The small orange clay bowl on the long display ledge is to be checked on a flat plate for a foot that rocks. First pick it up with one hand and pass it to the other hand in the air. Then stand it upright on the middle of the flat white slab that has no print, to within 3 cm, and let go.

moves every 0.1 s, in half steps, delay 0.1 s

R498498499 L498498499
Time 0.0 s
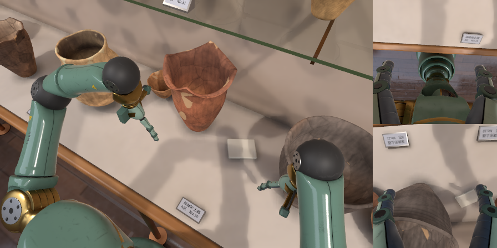C554 R551625289500600500415500552083t500451596i500549597e540611234 L472619331500600499585500448083t500550596i500451597e419605348

R497494498 L497494498
R495482497e499484502 L495482497e499486497
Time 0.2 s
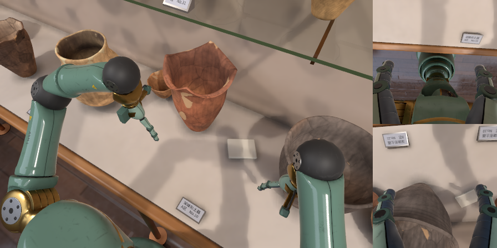C554 R551625289500600500415500552083t500451596i500549597e540611234 L472619331500600499585500448083t500550596i500451597e419605348

R495466497501500498500e497468501 L495468497501500498500e497470493
R497454498e496458502 L495458497e498462492
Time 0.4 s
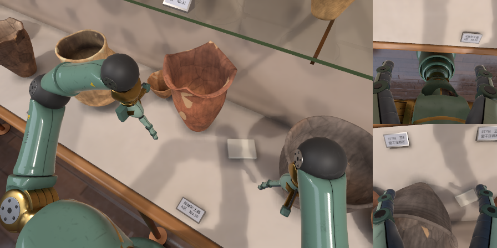C554 R550622289500600500415500552083t500451596i500549597e540610234 L472616330500600499585500448083t500550596i500451597e419604348

R498448499e495454509 L497448498e502458489
R497452501e496456507 L498452499e502458489
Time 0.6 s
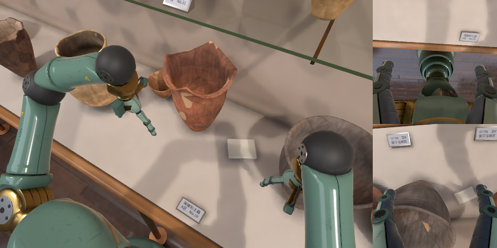C554 R550617289500600500415500552083t500450596i500549597e540605234 L472611330500600500585500448083t500550596i500451597e419599347

R496458500e497460505 L498460499e500462493
R497460498e498462503 L497462501e499464494
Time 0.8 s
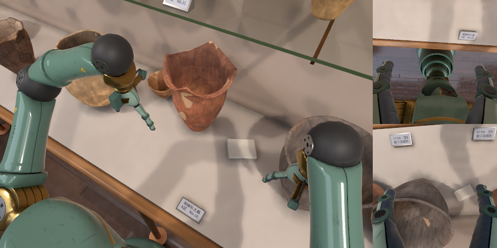C554 R550612289500600500415500552083t500450596i500549597e539600235 L472606330500600500585500448083t500550596i500451597e419594345

R498460499e498462503 L497460501e500464496
R497458501e497458505 L497458501e500460493
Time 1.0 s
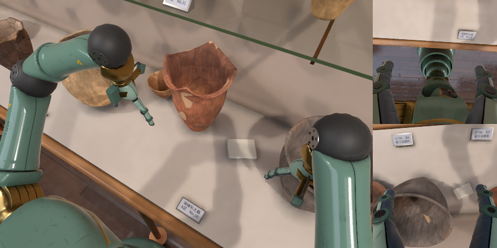C554 R550608289500600500415500552083t500450596i500549597e539596234 L472601330500600500585500448083t500550596i500451597e418590344

R497460501e497458505 L498460499e500462493
R497462501e498462503 L497462498e501464494
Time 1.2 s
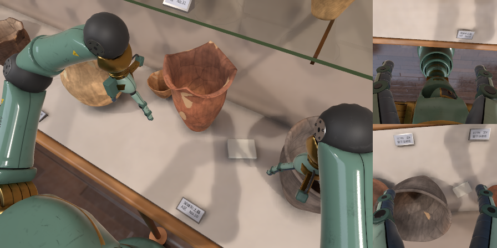C554 R550603289500600500415500552083t500450596i500549597e539591235 L472597330500600500585500448083t500550596i500451597e418585344

R498460499e497462505 L497462501e500464496
R498460499e497460505 L497462501e501464494
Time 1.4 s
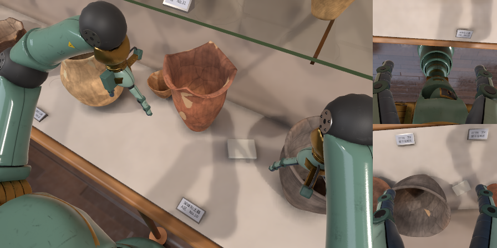C554 R551599289500600500415500552083t500450596i500549597e538587235 L472593330500600500585500448083t500550596i500451597e418581343

R497468501e498464503 L497468501e500468496
R497482501e501472503 L499482502e500476500
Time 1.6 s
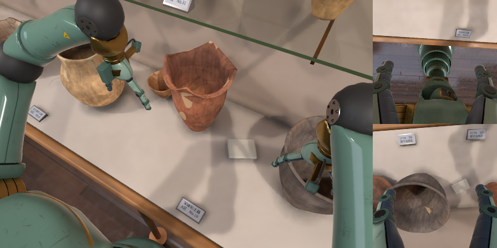C554 R551595289500600500415500552083t500450596i500549597e538583235 L472589330500600500585500448083t500550596i500451597e418577342

hold
R497498501
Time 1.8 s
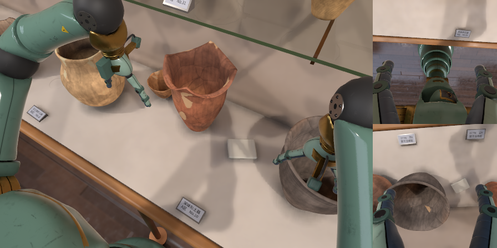C554 R551594289500600500415500552083t500450596i500549597e538580235 L472587331500600500585500448083t500550596i500451597e417574342

R497498501500500500500
L497496498500500500500
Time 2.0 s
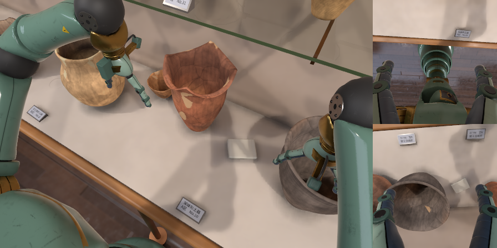C554 R551594290500600500415500552083t500450596i500549597e538580235 L473588331500600500585500448083t500550596i500451597e417574342

hold
R497496498 E505502
L496498500 E526507
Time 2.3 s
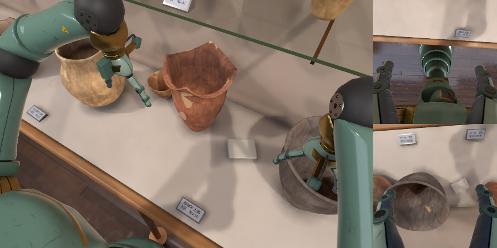C554 R551594289500600500415500552083t500450596i500549597e538580235 L473587331500600500585500448083t500550596i500451597e418574342

E557516
E586524
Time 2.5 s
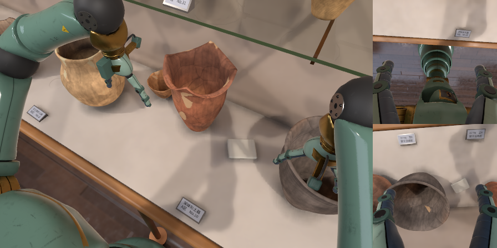C554 R551594289500600500415500552083t500450596i500549597e538580235 L472587331500600500585500448083t500550596i500451597e417574342

E600529
E594527
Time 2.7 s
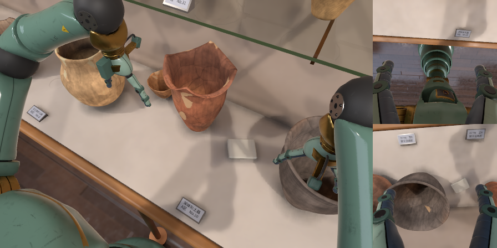C554 R551594289500600500415500552083t500450596i500549597e538580235 L472587331500600500585500448083t500550596i500451597e417574342

E568519
hold
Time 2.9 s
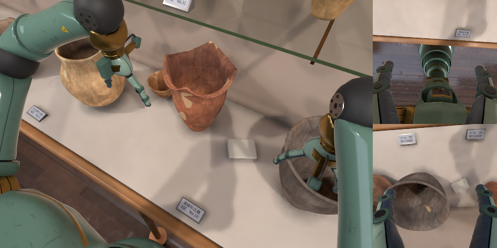C554 R551594289500600500415500552083t500450596i500549597e538580235 L472587331500600500585500448083t500550596i500451597e417574342

hold
hold
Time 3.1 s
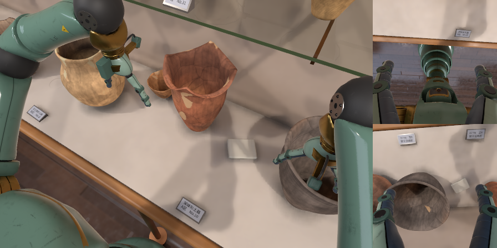C554 R551594289500600500415500552083t500450596i500549597e538580235 L472587331500600500585500448083t500550596i500451597e417574342

hold
hold
hold
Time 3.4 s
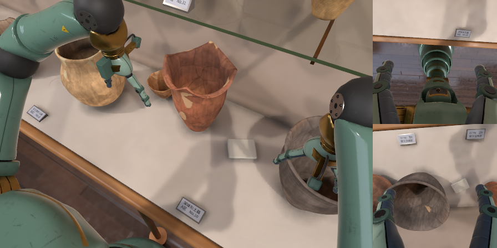C554 R551594289500600500415500552083t500450596i500549597e538580235 L472587331500600500585500448083t500550596i500451597e417574342

L496500500t500499500i500501500
L491502505502504499500t500490500i500512500
L483508511505510497500t500488500i500512500e480500505
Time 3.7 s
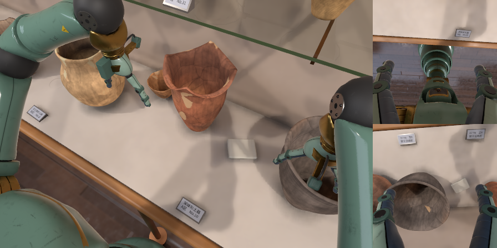C554 R551594289500600500415500552083t500450596i500549597e538580235 L472588331500600500585500447083t500549597i500452597e417574342

L473516522509516495500t500489500i500511500e462502508
L464522531511522495500t500492500i500509500e448504508
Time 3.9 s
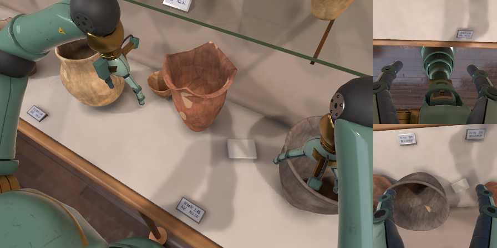C554 R551594289500600500415500552083t500450596i500549597e538579235 L470589333501600502582500443066t500539597i500462597e415574343

L461530542514526493500t500494500i500504500e437508507
L457538549516530492500t500496500i500504500e432514507
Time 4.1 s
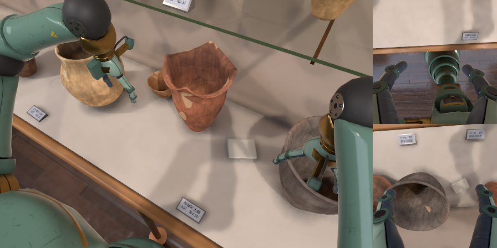C554 R551594289500600500415500552083t500450596i500549597e538579234 L466592337504600507577501436057t500535597i500466597e409574344

L459542552517532494500t500501500i500508499e438526511
L464544552520534495500t500485499i500530493e448536513
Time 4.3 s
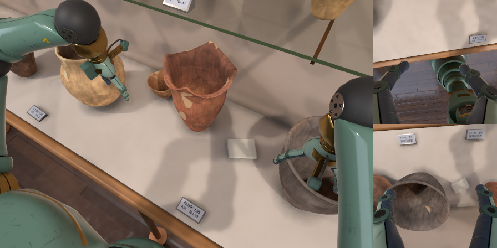C554 R551594289500600500415500552083t500450596i500549597e538579235 L462596343508599512569504427053t500532597i500468597e401575344

L469548554521532496500t500499500i500502500e452540511
L473548554521532496500i500491501
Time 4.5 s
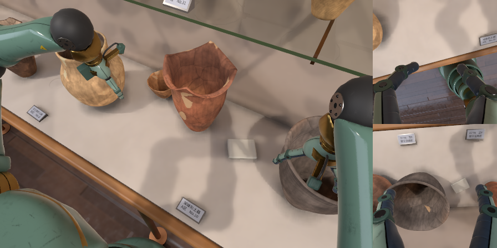C554 R551594289500600500415500552083t500450596i500549597e538579234 L459602349511598519559508420031t500526597i500484595e395579346

L478548554521532498500i500485502
L482550554522532500500
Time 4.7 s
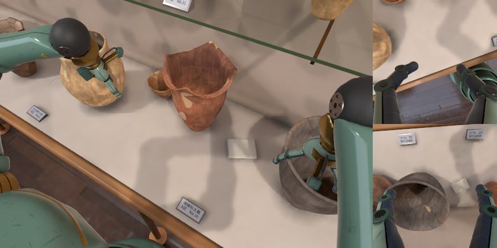C554 R551594290500600500415500552083t500450596i500549597e538579235 L456607355515596525549514414045t500530597i500474597e390584347

L486550556522530500500
L489550557524530499500
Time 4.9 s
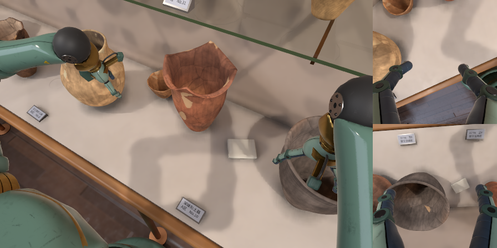C554 R551594290500600500415500552083t500450596i500549597e538579235 L455613362518593531538522410050t500531597i500470597e386588347

L492552555525530501500
L497552555524530503500
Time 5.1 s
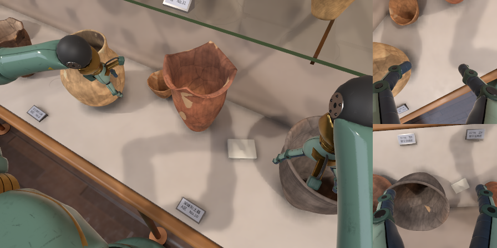C554 R551594290500600500415500552083t500450596i500549597e538579235 L454619368522590537528530409051t500531597i500470597e383592347

L500552554524528503500
L502552553526528503500
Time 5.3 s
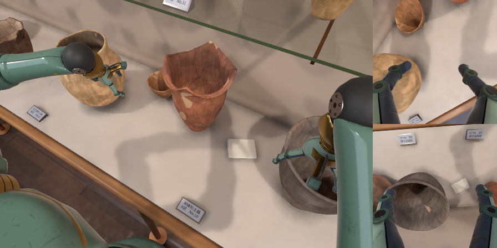C554 R551594290500600500415500552083t500450596i500549597e538579235 L454625375525587542517539409051t500531597i500470597e381596347

L505554554527528504500
L507554555528526506500
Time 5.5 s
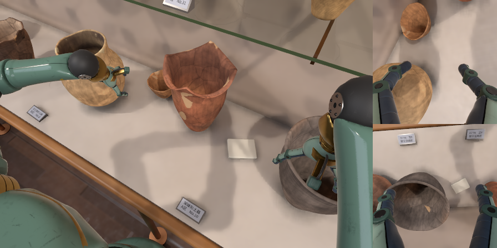C554 R551594290500600500415500552083t500450596i500549597e538579235 L454631381529583548506548413051t500531597i500470597e379599347

L511554553528526506500
L515554551529526508500
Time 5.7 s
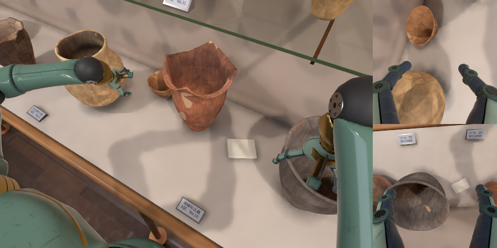C554 R551594290500600500415500552083t500450596i500549597e538579235 L455637387532578553497557418051t500531597i500470597e380602348

L516554550527524509500
L519554551527522509500
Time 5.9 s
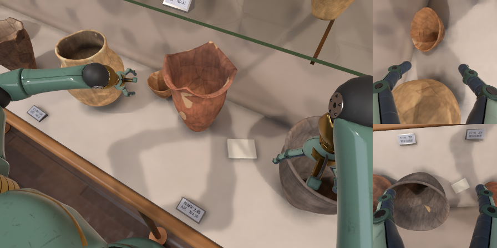C554 R551594290500600500415500552083t500450596i500549597e538579235 L457643393535574558487565425051t500531597i500470597e381605349

L520550548527522509500
L521548541527520509500
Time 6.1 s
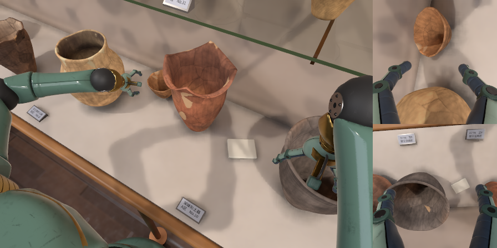C554 R551594290500600500415500552083t500450596i500549597e538579235 L460649399538569562478572434051t500531597i500470597e384608350

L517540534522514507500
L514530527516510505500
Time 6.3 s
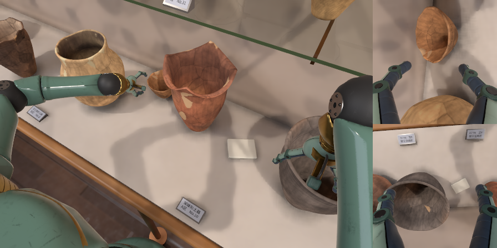C554 R551594290500600500415500552083t500450596i500549597e538579235 L462654404540564566471577443051t500531597i500470597e387611350

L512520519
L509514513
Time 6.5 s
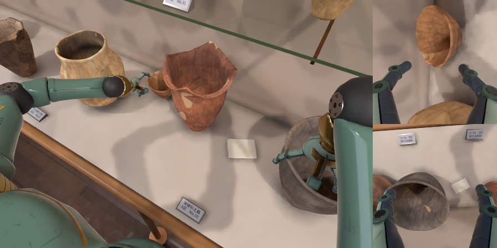C554 R551594290500600500415500552083t500450596i500549597e538579234 L464657407541561568468579448051t500531597i500470597e390613351

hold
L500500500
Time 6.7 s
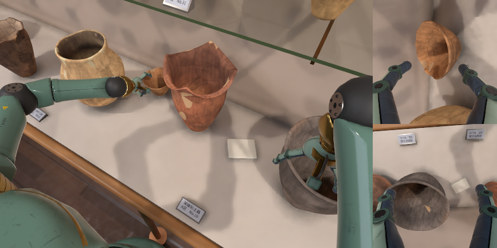C554 R551594290500600500415500552083t500450596i500549597e538579234 L465659408541561568468579448051t500531597i500470597e392614351

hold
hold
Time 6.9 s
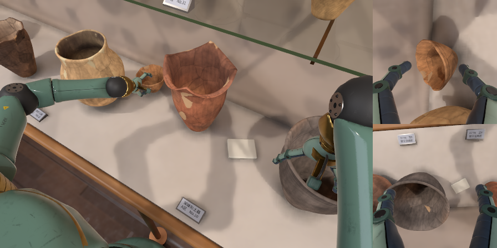C554 R551594289500600500415500552083t500450596i500549597e538579234 L465659408541561568468579448051t500531597i500470597e392615351

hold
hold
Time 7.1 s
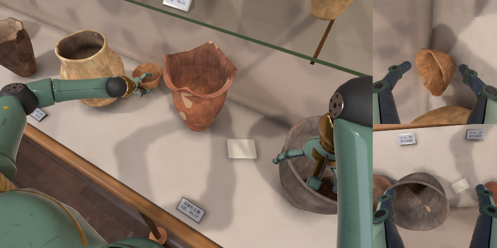C554 R551594290500600500415500552083t500450596i500549597e538579234 L465659408541561568468579448051t500531597i500470597e392615351

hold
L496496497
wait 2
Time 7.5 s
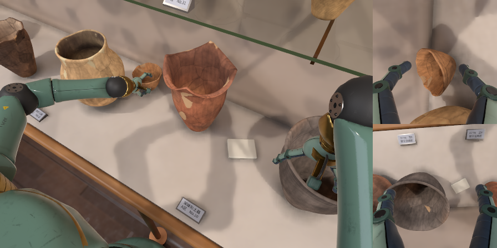C554 R551594290500600500415500552083t500450596i500549597e538579234 L464659408541561568468579448051t500531597i500470597e392614351

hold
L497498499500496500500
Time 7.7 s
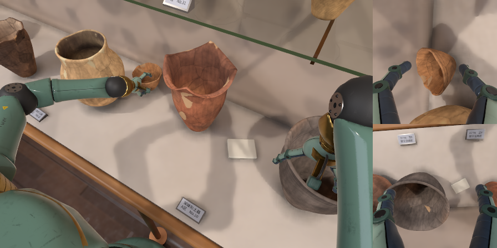C554 R551594290500600500415500552083t500450596i500549597e538579234 L464658408541561568468579448051t500531597i500470597e392614351

L494498501500492500500
L493500504500486500500
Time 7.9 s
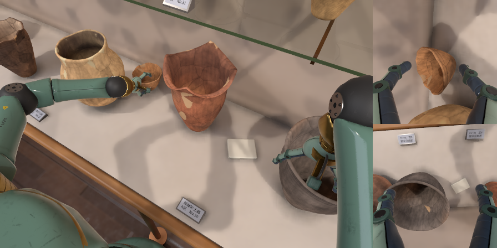C554 R551594290500600500415500552083t500450596i500549597e538579234 L464658408540561569469579447051t500531597i500470597e392614351

L490500507500478500500
L485498510500470500500
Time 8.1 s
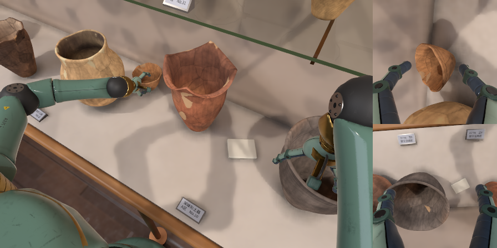C554 R551594290500600500415500552083t500450596i500549597e538579234 L463659409535561571473579445051t500531597i500470597e392615351

L483496511502466499500
L483498511503468501500
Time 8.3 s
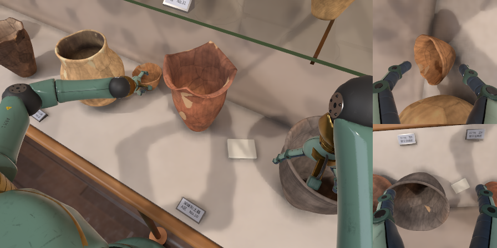C554 R551594290500600500415500552083t500450596i500549597e538579234 L461658410526561575480579442051t500531597i500470597e394615352

L483500511501470502500
L487498509500474500500
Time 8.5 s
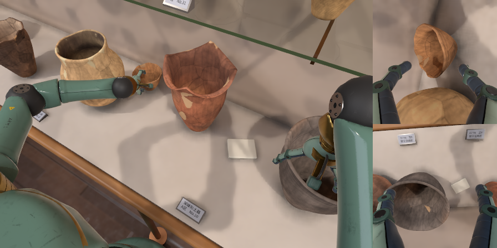C554 R551594290500600500415500552083t500450596i500549597e538579234 L460659412517561578486579441051t500531597i500470597e396616352

L490498507500478500500
L493498504500484500500
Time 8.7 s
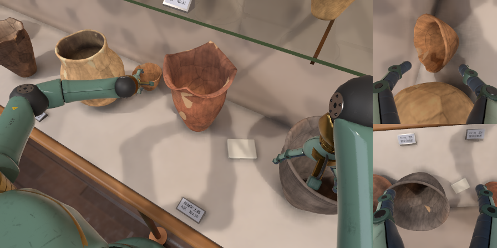C554 R551594290500600500415500552083t500450596i500549597e538579234 L458659413509561579492579440051t500531597i500470597e398616352

L494498501500490500500
hold
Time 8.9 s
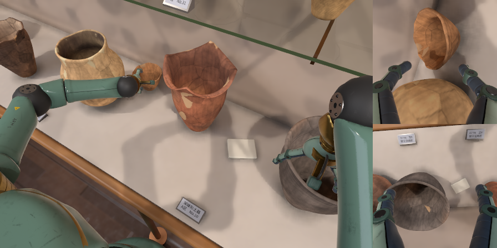C554 R551594290500600500415500552083t500450596i500549597e538579234 L458659414505561579495579439051t500531597i500470597e399617352

hold
hold
L501506502
